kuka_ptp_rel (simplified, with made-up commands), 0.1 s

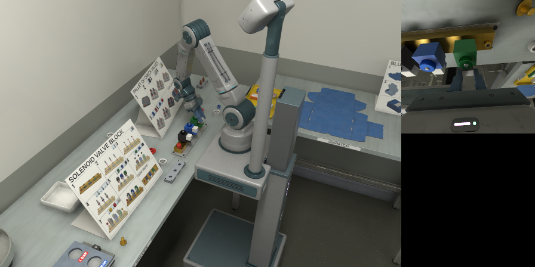R joints 11 34 -15 126 -7 48 -22, 312 -167 95, -50 -1 -87, 3 -100 0, 25. Torso joints 612. Base. Camera -323 1230 1148, 33 -73 -60, -90 -43 1

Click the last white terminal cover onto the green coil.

PTP_REL {A1 0.06, A2 0.52, A3 0.10, A4 -0.12, A5 0.09, A6 -0.39, A7 0.03}
GRIP(13.2)
